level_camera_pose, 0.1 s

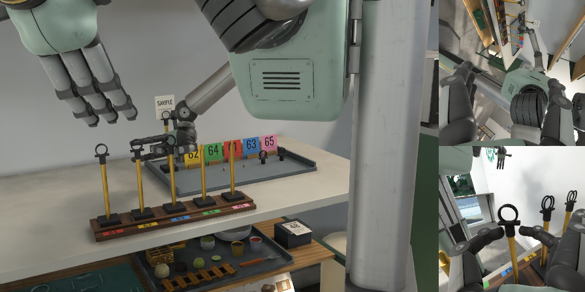R -143 334 1170, -10 -8 -99, -99 3 10, 22, tips 0 -21 129, 23 101 131, 0 19 131, -23 101 131. L -132 32 531, 18 47 86, -9 -87 49, 126, tips 0 76 145, 23 -74 147, 0 -74 147, -23 -74 147. Base. Camera 527, -1 27 96, 100 3 0
R464584542490492401401503510022t500500500i500500500m500500500r500500500 L467508383518547586491413549126t500500500i500500500m500500500r500500500 B500500500

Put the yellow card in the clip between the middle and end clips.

R464584545490492401401503510023i500502498r500502498
